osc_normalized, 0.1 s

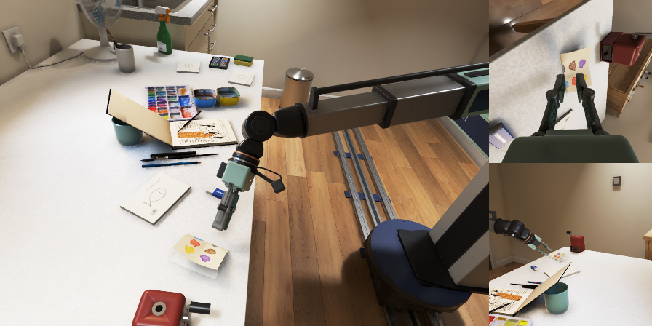R 876 382 54, 25 66 -71, 25 66 71, 20. Camera 844 788 564, -1 -77 -63, -99 -7 9

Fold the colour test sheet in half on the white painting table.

[0.001, 0.013, -0.001, -0.114, 0.039, 0.002, 0.72]
